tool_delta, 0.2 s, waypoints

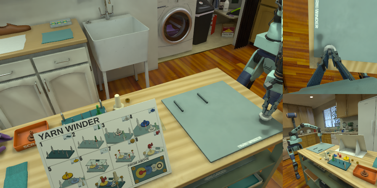R 538 660 694, 0 100 0, -69 0 73, 12. Base. Camera 740, -4 61 79, 100 6 0

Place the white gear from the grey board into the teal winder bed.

R486532484500500504496 B500500500
